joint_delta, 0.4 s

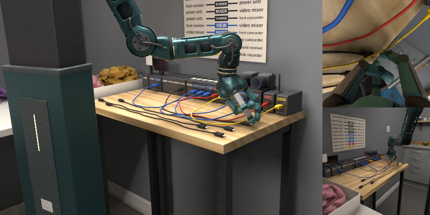R joints 56 17 76 3 -97 38, 297 -404 22, -4 -57 -82, -5 -82 57, 27, tips 0 30 106, 16 9 152, -16 9 152. Torso joints 773. Base. Camera -724 -786 355, 79 55 -26, 56 -83 -5

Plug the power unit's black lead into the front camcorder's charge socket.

R489482502502519512501i500500500m500500500
